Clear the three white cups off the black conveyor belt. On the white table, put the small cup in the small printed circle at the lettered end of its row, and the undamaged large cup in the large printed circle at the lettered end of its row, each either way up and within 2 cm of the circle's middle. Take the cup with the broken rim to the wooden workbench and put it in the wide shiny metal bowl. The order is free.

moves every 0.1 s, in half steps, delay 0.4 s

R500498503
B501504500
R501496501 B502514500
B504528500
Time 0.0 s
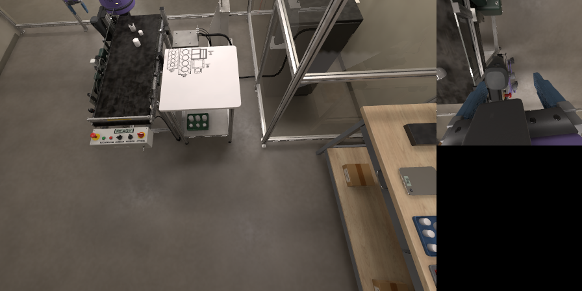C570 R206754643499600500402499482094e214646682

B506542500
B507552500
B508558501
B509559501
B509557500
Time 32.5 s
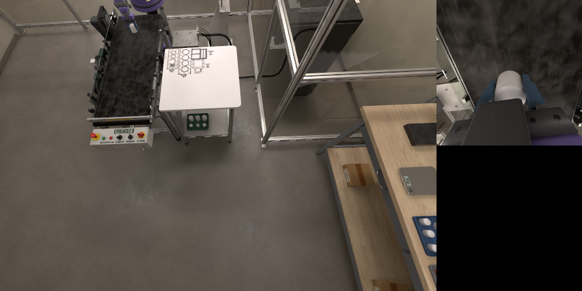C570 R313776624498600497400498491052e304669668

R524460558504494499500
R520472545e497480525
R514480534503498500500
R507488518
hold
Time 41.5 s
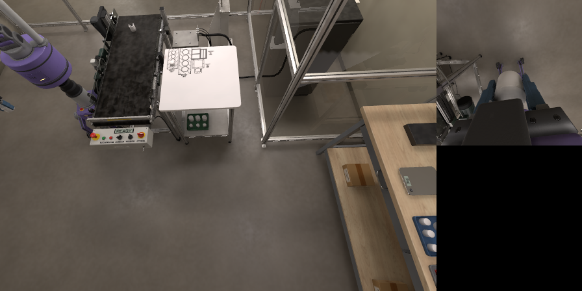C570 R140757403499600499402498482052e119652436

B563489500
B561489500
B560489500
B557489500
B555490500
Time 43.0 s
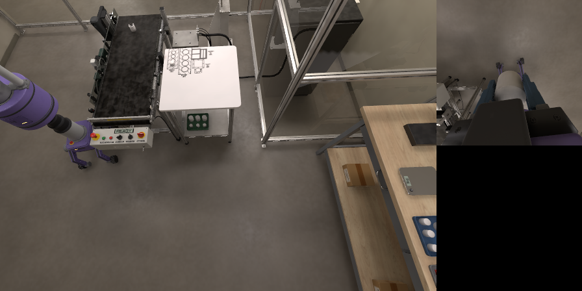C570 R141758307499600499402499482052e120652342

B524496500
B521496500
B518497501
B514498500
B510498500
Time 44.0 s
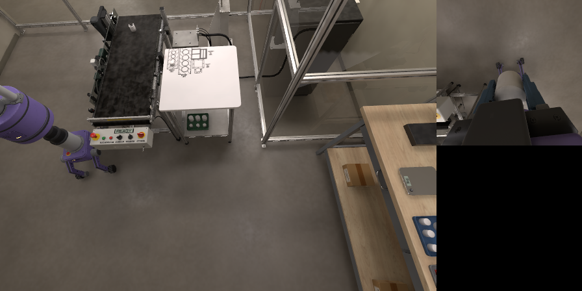C570 R141758282499600499402498482052e120652318

B513498511
B517497515
B521496519
B526496522
B531496526
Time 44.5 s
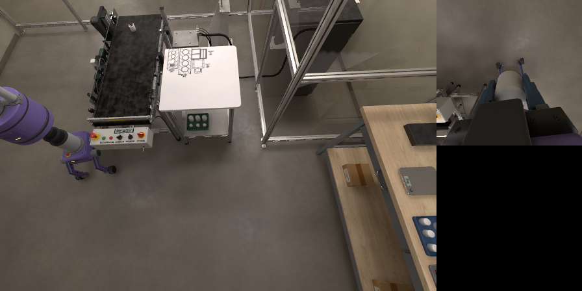C570 R143758279499600499402498480052e122652314

B535495530
B539494533
B543494537
B546494540
B550494543
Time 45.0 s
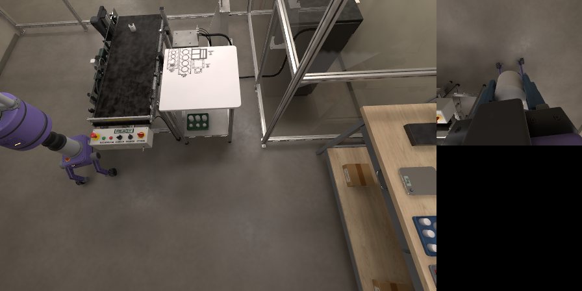C570 R156758265499600499404498471052e132652299

B553493545
B557493548
B559493551
B562493553
B565492555
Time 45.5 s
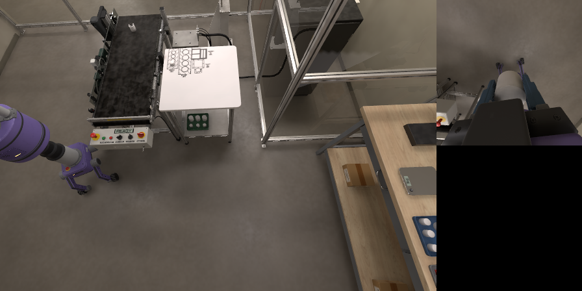C570 R181757246499600498410498456052e151652276

B566492557
B568492558
B569492559
B571492561
B572492562
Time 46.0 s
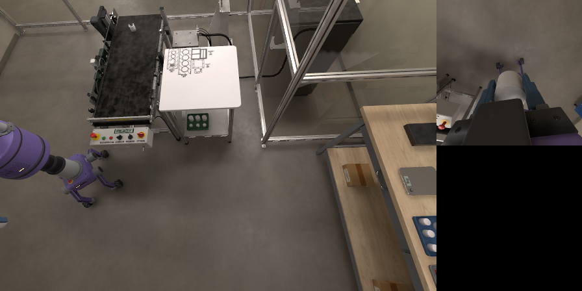C570 R213758228499600499420499441052e182652250

B573492563
B574492563
B574492562
B574492563
B573492563
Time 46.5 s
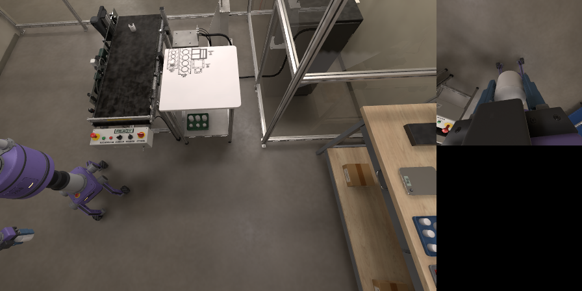C570 R258757215500600498436499423052e224652229

B573492563
B572492562
B570492560
B569492559
B568492558
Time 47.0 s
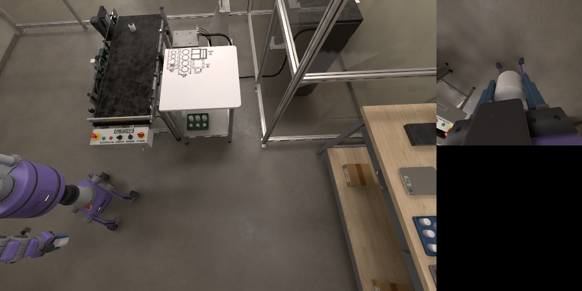C570 R312757212500600498458499409052e270652217

B565492556
B563492554
B560493551
B558493549
B555493547
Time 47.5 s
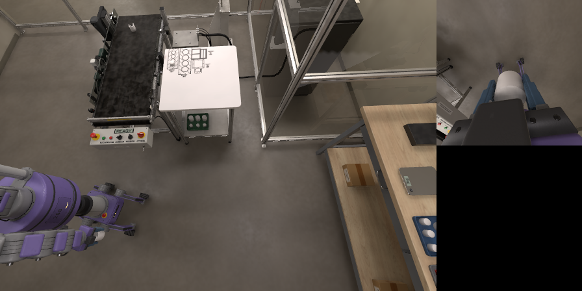C570 R356758222500600498480499402052e314652217

B552493545
B548494541
B545494538
B541495535
B536495532
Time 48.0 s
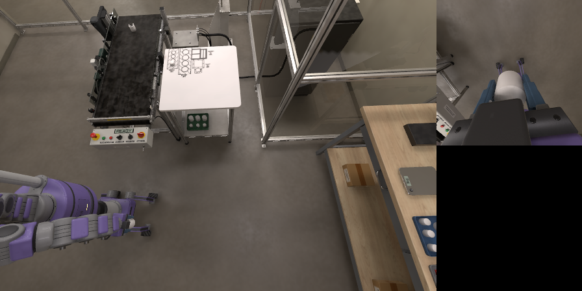C570 R388758235501600498496498400052e350652224

B533495528
B529496525
B525497521
B520497517
B515497513
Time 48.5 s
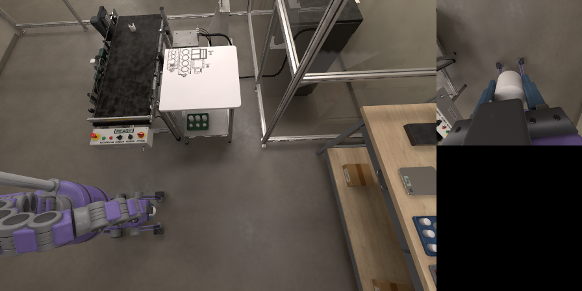C570 R412758251501600499511498401052e374652233

B511498510
B506499506
hold
hold
hold
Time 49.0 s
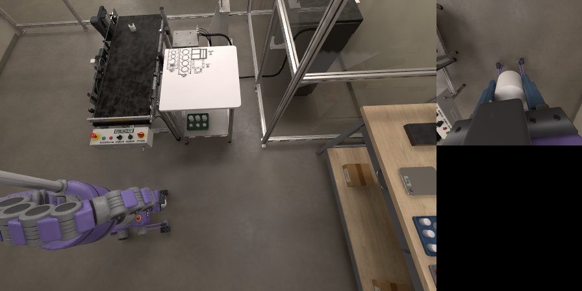C570 R422758259501600499517498401052e385652239

hold
B501500501
B504499504
B508498508
B513496513
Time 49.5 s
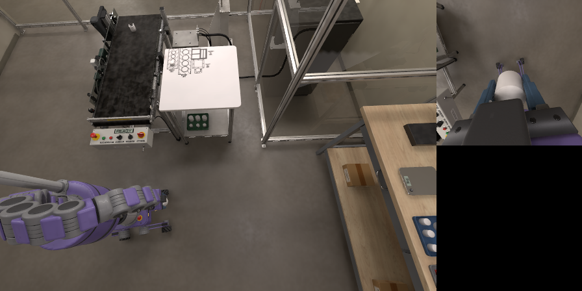C570 R422758260501600499518498402052e385652239

B519495519
B525494524
B530492529
B534491534
B539491538
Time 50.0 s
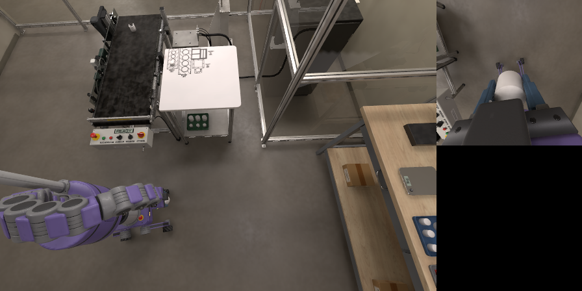C570 R426757263501600499521498402052e391652242

B544490543
B548489547
B552488550
B556488554
B559487558
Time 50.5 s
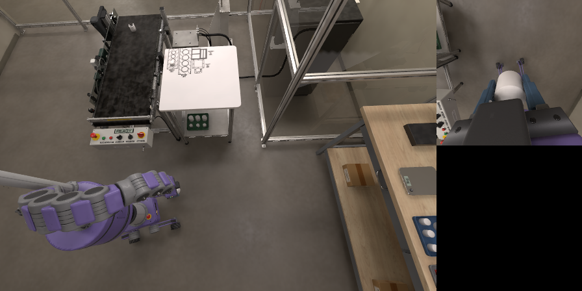C570 R444757282501600499535498406052e411652255

B562487561
B564486562
B566486565
B569486567
B570485567
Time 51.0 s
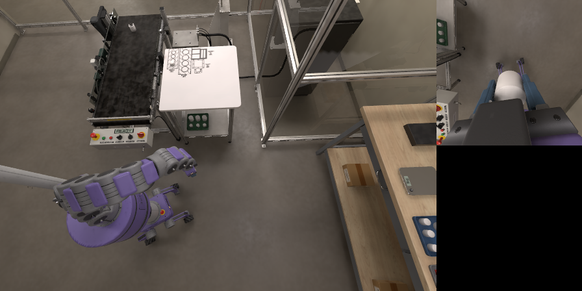C570 R462758309502600499552498414052e438652280

B572485570
B572485571
B572485571
B571485569
B571485569
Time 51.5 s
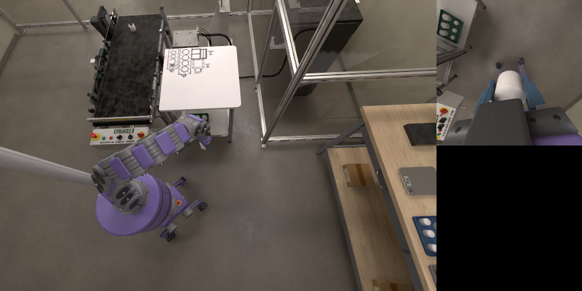C570 R480758355502600500573499432052e462652317

B570486568
B569486567
B566486565
B564486563
B562486560
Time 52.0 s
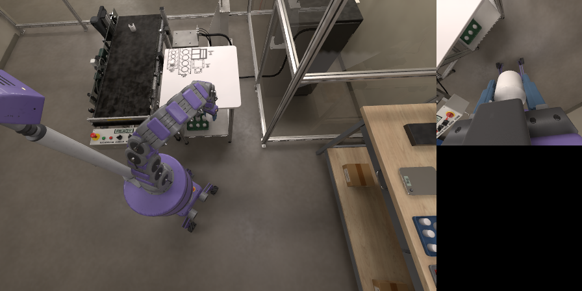C570 R484758398502600500588499452052e477652361

B559487557
B555488554
B552489551
B548489547
B544490543
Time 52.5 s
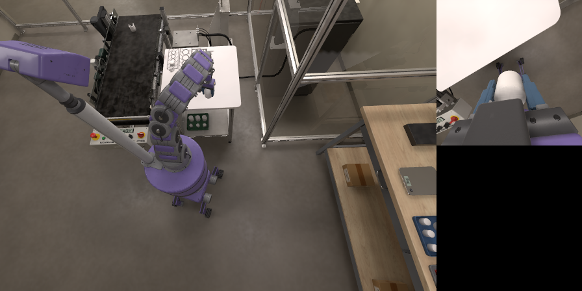C570 R478758440502600500597498474052e480652402

B539491538
B535491534
B530492529
B524494524
B519495520
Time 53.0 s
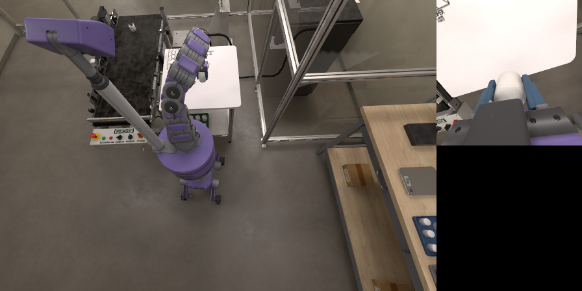C570 R465758473502600501600499494052e476652432

B515497515
B509498509
B504499503
hold
hold
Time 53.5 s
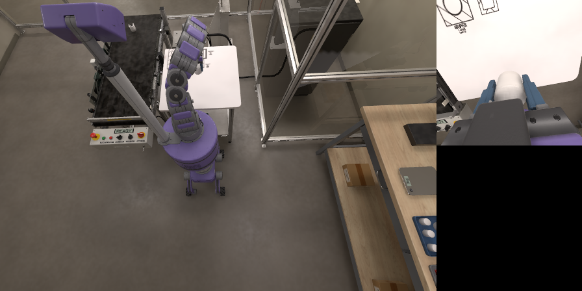C570 R458758485501600501600499502052e472652446

hold
R490500510
R479504524
R466510540500498500500
R459516550
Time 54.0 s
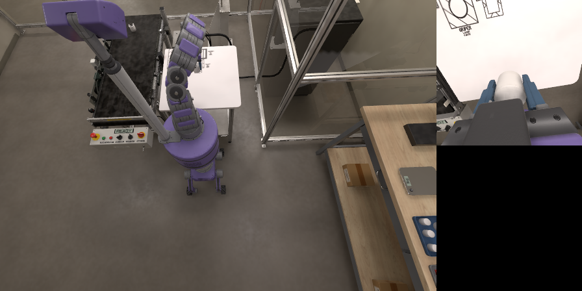C570 R457758487501600501600498503052e471652447

R455522557503496500500
R452528560
R454528561503496500500
R456534555
R458538557503496500500
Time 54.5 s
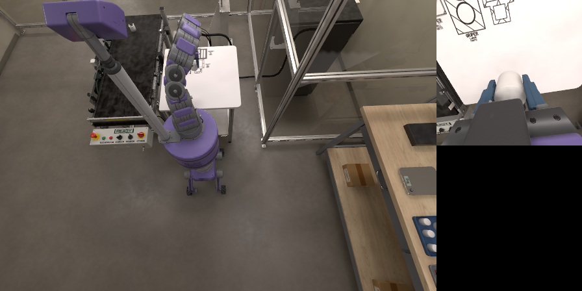C570 R448762499501600500600499505052e461659457

R459542558504496499500
R462544555504496499500
R462546550
R463550548503496500500
R465552550503496500500
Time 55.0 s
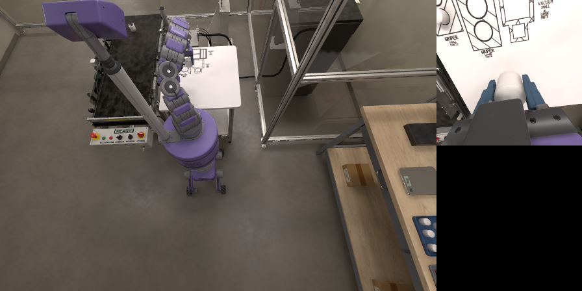C570 R437771514501600500600499507052e443673469

R468556547503496500500
R472560540
R476560533
R482554527501498501500
R489542517501498501500
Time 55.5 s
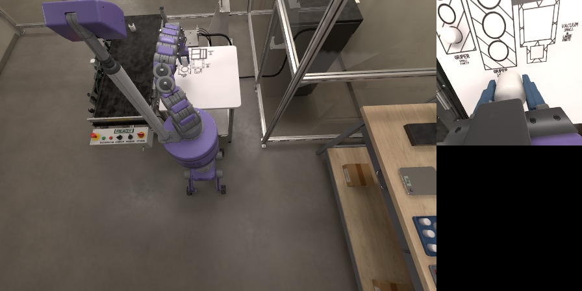C570 R427785528501600500599499510052e428693479

R493528513
R497514503
R500502500
hold
hold
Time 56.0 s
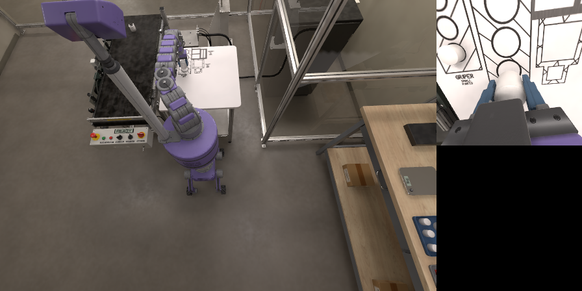C570 R421800536501600500599499512052e424711483

hold
hold
R504496499
R506494500
hold
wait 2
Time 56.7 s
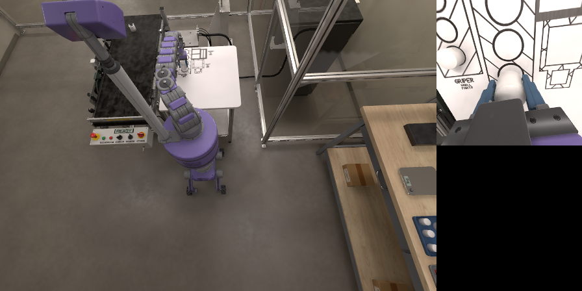C570 R421801536501600501599499512052e424711483

R501498499
hold
R504500499
R504502499
R504506499
R504506499
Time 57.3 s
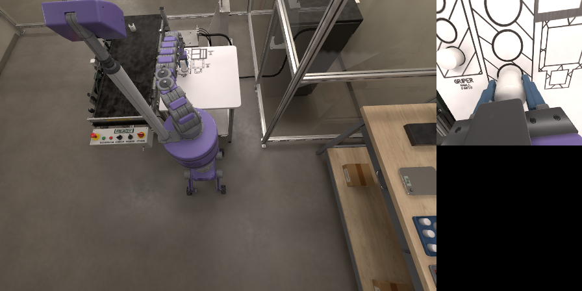C570 R421801536501600501599499512052e424711483

R504504499
R503504497
R503506497
R501506499
R501504499
